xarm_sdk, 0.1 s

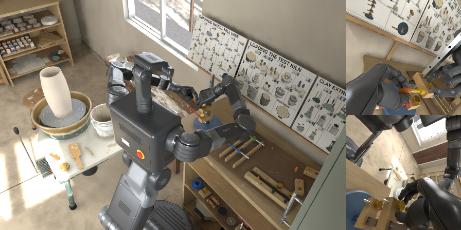R 469 51 192, 20 41 -89, -90 44 1, 21, tips 15 29 124, 24 66 125, 6 63 126, -10 40 66, -21 39 60. L 490 141 162, -23 -90 -36, -97 25 0, 8, tips 15 -35 124, 23 -59 125, 6 -57 126, -10 -43 56, -22 -41 51. Base. Camera -613 -739 1315, 54 51 -67, 69 -72 0
right.set_servo_cartesian([468.9, 51.2, 192.4, 179.5, 27.1, -116.6])
right.set_gripper_position(185)
right.move_thumb(15.1, 28.7, 124.4)
right.move_index(23.9, 66.2, 125.3)
right.move_middle(6.2, 62.9, 126.0)
right.move_ring(-9.9, 40.2, 66.1)
right.move_little(-21.4, 39.2, 59.8)
left.set_servo_cartesian([490.5, 141.4, 161.7, 180.0, -68.7, -104.3])
left.set_gripper_position(71)
left.move_thumb(15.0, -34.8, 124.5)
left.move_index(23.3, -58.6, 125.2)
left.move_middle(6.0, -57.1, 126.0)
left.move_ring(-9.9, -42.6, 56.0)
left.move_little(-21.8, -41.2, 51.2)
base.move(0.0, 0.0, 0.0)

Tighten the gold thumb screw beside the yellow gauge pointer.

right.set_servo_cartesian([469.3, 50.7, 192.2, 180.1, 26.9, -121.7])
right.set_gripper_position(43)
right.move_thumb(15.6, 35.2, 122.9)
right.move_index(23.4, 62.7, 124.8)
right.move_middle(6.1, 61.3, 124.5)
right.move_ring(-9.9, 40.2, 65.6)
right.move_little(-21.3, 39.2, 58.8)
left.set_servo_cartesian([490.6, 141.2, 161.6, 179.9, -68.7, -104.3])
left.set_gripper_position(0)
left.move_thumb(15.7, -44.7, 121.5)
left.move_index(22.5, -54.8, 124.0)
left.move_middle(5.9, -52.1, 123.9)
left.move_ring(-10.2, -42.9, 56.4)
left.move_little(-21.4, -41.2, 51.4)
base.move(-0.2, -0.1, 0.0)
